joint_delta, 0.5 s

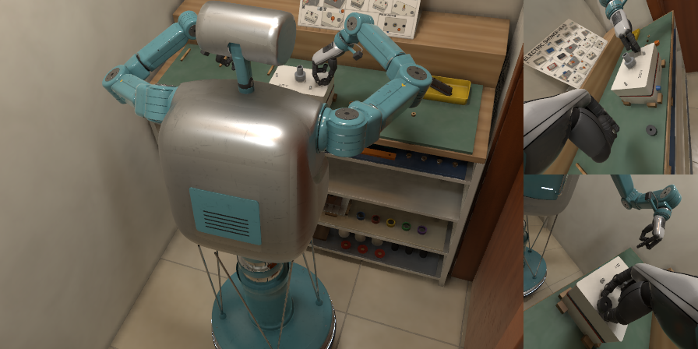R joints 86 28 -71 78 105 -77 -54, 531 -75 932, -1 0 -100, -17 98 0, 4, tips 3 33 124, 27 60 125, 6 44 70. L joints 61 58 -39 116 76 -76 5, 497 234 964, 0 0 -100, -74 67 0, 0, tips 21 -44 80, 17 -48 125, 7 -43 75. Torso joints 251. Base. Camera -765 -413 1984, 60 29 -74, 32 -94 -10

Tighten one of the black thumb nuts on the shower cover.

R500500500499499501500496t516508497i490492497m500500500 Lt500499500i500500500m500500500
